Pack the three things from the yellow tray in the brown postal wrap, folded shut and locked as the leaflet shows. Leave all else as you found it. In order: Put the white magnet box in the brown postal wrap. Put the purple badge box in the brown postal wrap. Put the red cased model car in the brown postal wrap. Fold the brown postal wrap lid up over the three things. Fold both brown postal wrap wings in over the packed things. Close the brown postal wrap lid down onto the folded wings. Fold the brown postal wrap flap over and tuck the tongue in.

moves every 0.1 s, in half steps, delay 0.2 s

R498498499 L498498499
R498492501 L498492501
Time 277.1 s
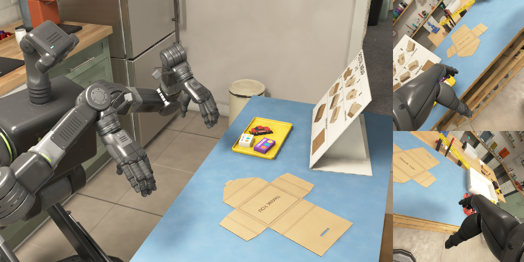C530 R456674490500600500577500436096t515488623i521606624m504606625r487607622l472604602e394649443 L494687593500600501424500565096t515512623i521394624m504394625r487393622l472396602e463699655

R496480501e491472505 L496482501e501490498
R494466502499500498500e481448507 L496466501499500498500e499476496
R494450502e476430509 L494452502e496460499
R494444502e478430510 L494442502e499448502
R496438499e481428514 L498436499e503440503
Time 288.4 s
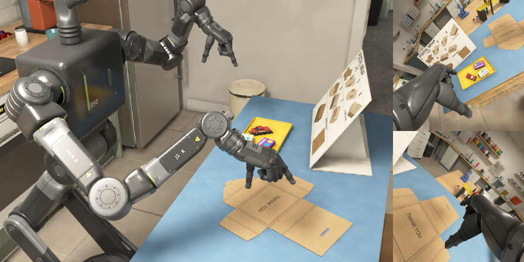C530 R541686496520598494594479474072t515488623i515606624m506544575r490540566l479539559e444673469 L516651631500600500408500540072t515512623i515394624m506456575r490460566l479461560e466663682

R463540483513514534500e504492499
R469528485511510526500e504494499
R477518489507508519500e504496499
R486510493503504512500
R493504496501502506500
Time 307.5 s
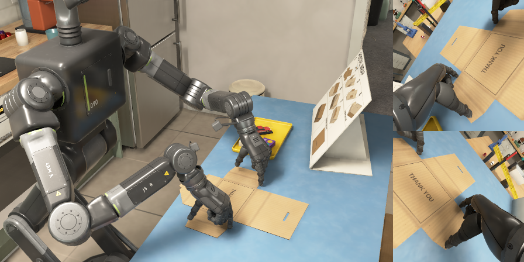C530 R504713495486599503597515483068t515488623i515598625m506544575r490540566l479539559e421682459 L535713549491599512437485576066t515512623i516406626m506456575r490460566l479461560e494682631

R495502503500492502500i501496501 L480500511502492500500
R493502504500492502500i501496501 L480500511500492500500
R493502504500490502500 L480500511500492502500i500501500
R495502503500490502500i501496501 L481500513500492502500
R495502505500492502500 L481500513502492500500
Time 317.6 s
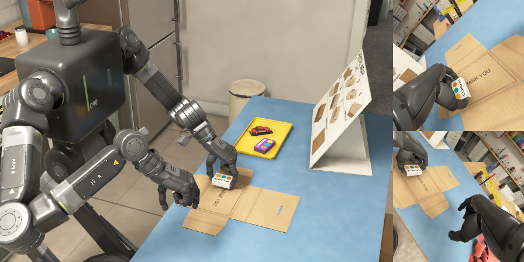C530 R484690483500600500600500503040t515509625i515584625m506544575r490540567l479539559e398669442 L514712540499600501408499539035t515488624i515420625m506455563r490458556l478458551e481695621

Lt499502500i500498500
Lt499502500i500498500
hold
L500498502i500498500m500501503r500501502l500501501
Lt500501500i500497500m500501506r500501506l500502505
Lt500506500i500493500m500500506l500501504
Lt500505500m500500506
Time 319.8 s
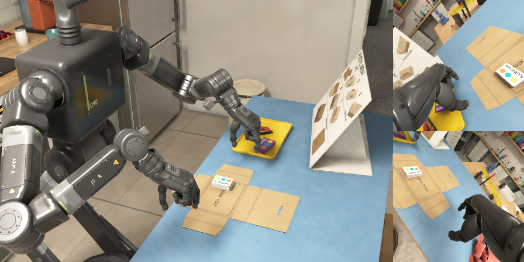C530 R484690483500600500600500503040t515509625i515584625m506544575r490540567l479539559e398669442 L535699570500600501414499551041t515492625i515415625m506457574r490460566l479461560e486682648

L570486592498510499500t500498500i500502500l499500500
L549490564500508498500i500497500m500500501r500500501l500500501
L522496530500504500500
hold
L500498498
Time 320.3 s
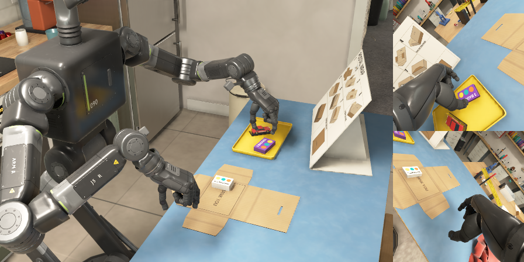C530 R484690484500600500600500503040t515509625i515584625m506544575r490540567l479539559e398669442 L551696592500600501419500559035t515488625i515420625m506456574r490460566l478461559e484672662

hold
L498510500t500502500i500498500
L499538504
L500562506t500502500
L501564504
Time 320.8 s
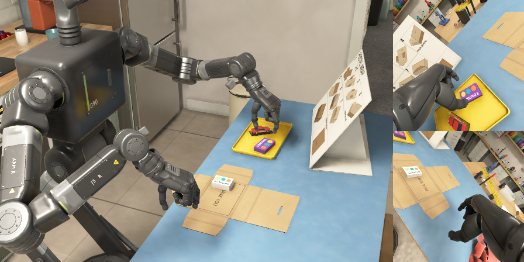C530 R484690483500600500600500503040t515509625i515584625m506544575r490540567l479539559e398669442 L552696592500600501419499559037t515488625i515417625m506456574r490460566l479461560e484672663

L500554502
L500546502
L500536500
L500520500
hold
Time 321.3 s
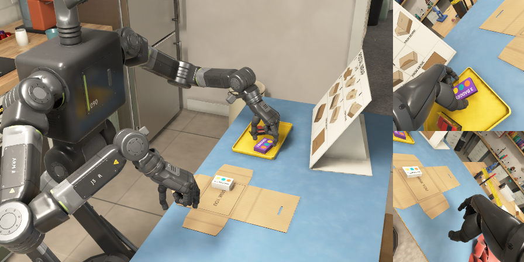C530 R484690483500600500600500503040t515509625i515584625m506544575r490540567l479539559e398669442 L552710593500600501419499559039t515490625i515416625m506456574r490460566l479461560e480676663

hold
Lt500497500i500504500
hold
Lt500499500i500501500
Lt500499500i500502500
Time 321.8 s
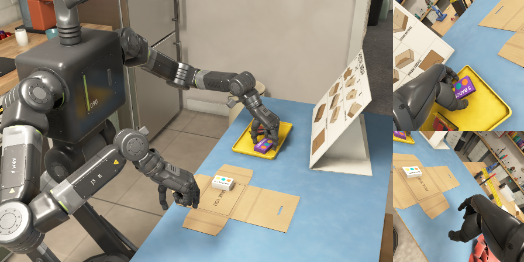C530 R484690483500600500600500503040t515509625i515584625m506544575r490540567l479539559e398669442 L552713593500600501419499559037t515489625i515418625m506456574r490460566l479461560e479677662

Lt501495500i501506500m500500499r500500499l500500499
Lt500498500i500504500m500500501r499500500l501500500
Lt500496500i500502500m500500501r500500501
Lt500497500i500504500m500500499r500499500
Lt500500499i500501500m500500499r501500500
Lt500495500i500504500r500500499
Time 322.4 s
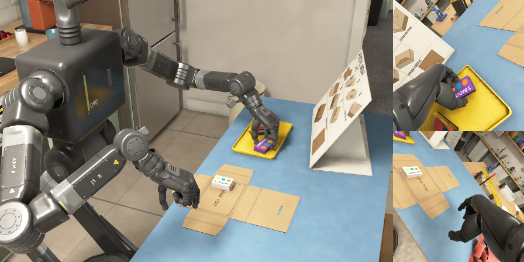C530 R484690483500600500600500503040t515509625i515584625m506544575r490540567l479539559e398669442 L552713593500600501419499559029t515484625i515424625m506457575r490460566l479461559e479677662

Lt500497500
Lt500492499i500507499m500500499r500500498l500500499
Lt501489498i501511498m500500497r500500497l500500497
Li501511498
L498492500t500488498i501513497m500500497r500500497l501500497
L498478500i501513498m500500497r500500497
L498460500m500500497l501499498
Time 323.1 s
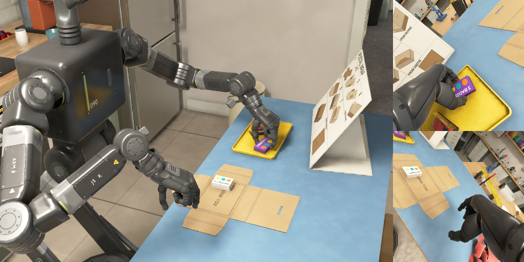C530 R484690483500600500600500503040t515509625i515584625m506544575r490540567l479539559e398669442 L552713593500600501419499559025t515481624i515426625m506456571r490460563l479461557e479677662

L500442500t501488498m500500497r500500497l500500498
L500440500
L500460498m500500497r500499497l500500498
hold
hold
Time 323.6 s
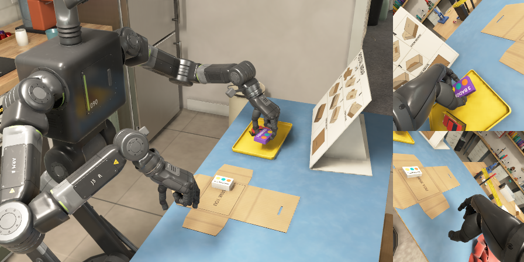C530 R484690483500600500600500503040t515509625i515584625m506544575r490540567l479539559e398669442 L552703594500600501419500559025t515481624i515427626m506456567r491460559l479461554e481674663

Lm500499498r499499499l500499499
L498498499
L482496476500512500500
L464496445500528500500r500499499l500499499
L450496422500540500500
L446496417500544500500
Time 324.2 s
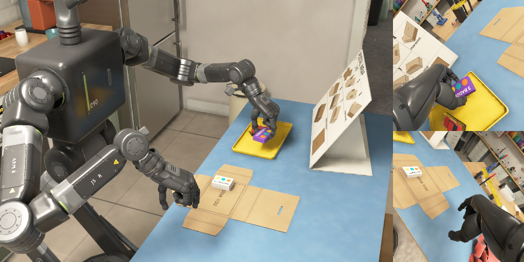C530 R484690484500600500600500503040t515509625i515584625m506544575r490540567l479539559e398669442 L550702591500600501422499563025t515481624i515427626m506455563r490458557l479459552e482674663

L444496417500544500500
L447496420500542500500
L450496422500542500500
L447494420498542500500
L447496420498542500500
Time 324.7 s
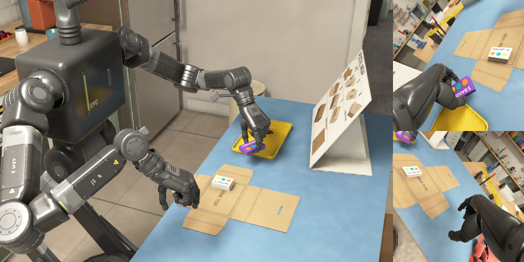C530 R484690483500600500600500503040t515509625i515584625m506544575r490540567l479539559e398669442 L538701570500600501450499586025t515481624i515427626m506455563r490458556l478458551e487677655

L447496420498542500500
L447496420500542500500
L448496422500542500500
L448496422500542500500
L447496420500542500500
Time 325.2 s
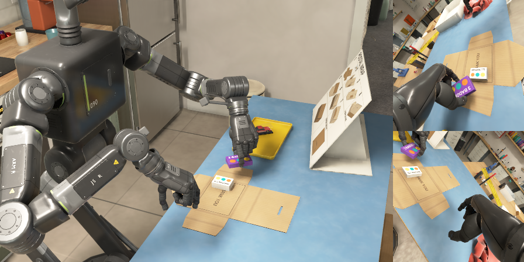C530 R484690483500600500600500503040t515509625i515584625m506544575r490540567l479539559e398669442 L527701552501600501480499598025t515481624i515427626m506455563r490458556l478458551e492679641

L445496421500542500500
L445496421498542500500t500488498r500499500
L446496423499542502500
L448498424498542500500
L458512440500534500500
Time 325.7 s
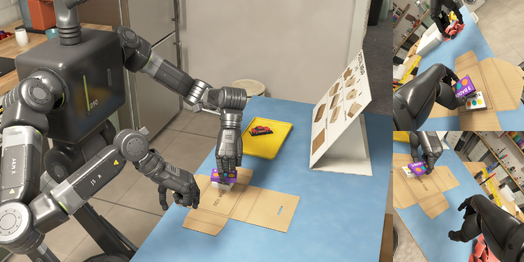C530 R484690483500600500600500503040t515509625i515584625m506544575r490540567l479539559e398669442 L513701530501600501520499598025t515481624i515427626m506455563r490457556l478458551e497680623

L472534462500522500500
L485548483
L493550496
L499544502
L499536504t500490499i502511498
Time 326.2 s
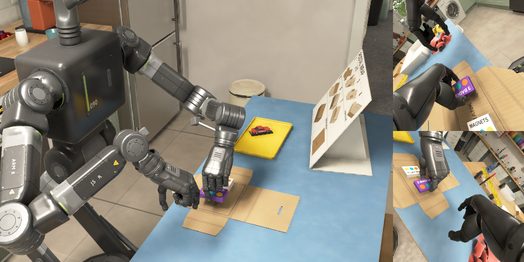C530 R484690483500600500600500503040t515509625i515584625m506544575r490540567l479539559e398669442 L505707519500600501540499592025t514481624i515427626m506455563r490457556l478458551e497680610

L500522502t500496499i501504499
Lt500501500i500499500
hold
Lt500501500i499498500
Lt500502500i499498500
Lt500502500i500497500
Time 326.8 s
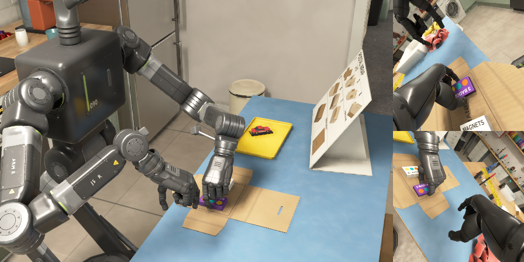C530 R484690483500600500600500503040t515509625i515584625m506544575r490540567l479539559e398669442 L505714519500600501539499592029t514484624i515425625m506455563r490457556l478458551e495683611

hold
Lm500501505r500500503l501502502
Lt501505500i500494500m500500506r500501504l500502505
Lm500500506r500504505l501502505
Lm500500506r500502505l500501503
Lm500501505r500499504l500500502
Lr500499503l500500502
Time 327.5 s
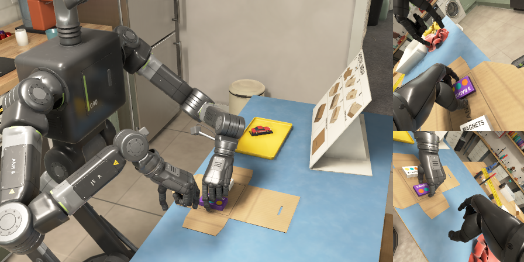C530 R484690483500600500600500503040t515509625i515584625m506544575r490540567l479539559e398669442 L505714519500600501539499592038t515489624i515417626m506456570r490460561l479461556e495683611

L499496502
L499474502m500500501r500501501l500500502
L500448502t500501500i501499500r500501501
L505438511500494500500
L510446524500488500500t500501500i500498500l501500501
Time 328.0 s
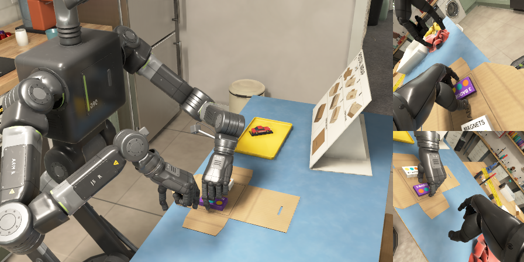C530 R484690483500600500600500503040t515509625i515584625m506544575r490540567l479539559e398669442 L505711519500600500539499592039t515490624i515417626m506457574r490459565l478461559e495683611

L518464541500476500500t500501500
L526480553500466500500t500502500i500498500
L531492565500460500500t500502500i500498500
L529494567500460500500t500502500
L529494567500460500500t500503500i500498500
